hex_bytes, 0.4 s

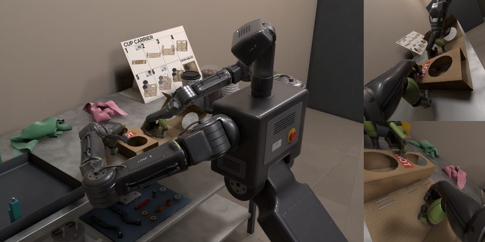R -117 844 1571, -16 97 -17, -96 -11 27, 6, tips 18 31 103, 18 60 108, 7 43 74, -10 40 66, -22 39 60. L -228 799 1440, 11 90 42, -24 43 -87, 29, tips 16 -16 107, 16 -78 107, 6 -43 74, -10 -40 66, -21 -39 60. Base. Camera 842, 0 44 90, 100 0 0

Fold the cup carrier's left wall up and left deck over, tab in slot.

8047FD7FE800800800E218008008008008008008008008008008008008008008008357B681A800800800B32800800800800800800800800800800800800800800800800800800
